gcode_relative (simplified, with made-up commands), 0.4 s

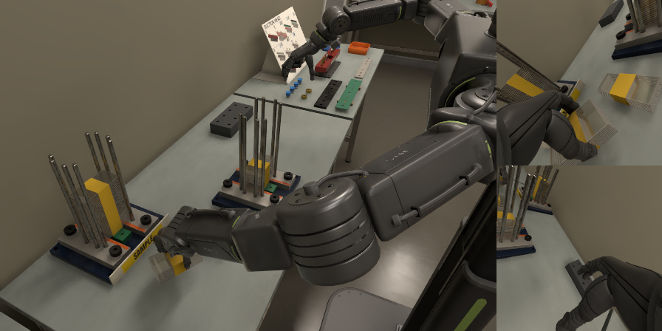R 503 -308 245, 0 0 -100, 92 40 0, 77, tips 13 -6 105, 20 84 105, 6 83 105, -9 34 55, -18 33 50. L 552 360 67, 0 0 -100, -87 50 0, 50, tips 13 -7 105, 20 -69 105, 5 -69 105, -8 -35 48, -18 -34 43. Base. Camera 214 734 691, 33 -72 -61, -91 -42 1

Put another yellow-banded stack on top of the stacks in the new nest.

T1 G91 G1 X0.0 Y0.0 Z0.0 A0.0 B0.0 C0.0 S76.7
T2 G91 G1 X-3.1 Y-20.9 Z53.8 A0.0 B-0.1 C1.4 S35.2
